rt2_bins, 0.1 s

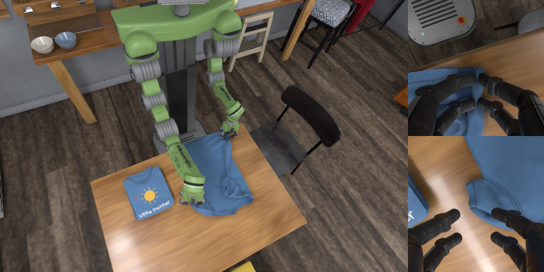R 606 -200 91, 0 0 -100, 42 91 0, 40, tips 18 -28 147, 18 28 147, -18 28 147, -18 -28 147. L 327 159 13, 0 0 -100, 33 95 0, 0, tips 18 9 145, 18 -7 143, -18 -7 144, -18 8 145. Base. Camera 863 -344 1205, -43 27 -86, 44 90 6

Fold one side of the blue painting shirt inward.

0 128 128 128 128 128 128 175 128 128 128 128 128 128 128 128 128 128 128 128 127 128 130 128 128 128 255 128 128 128 128 128 128 128 128 128 128 128 128 128 128 128
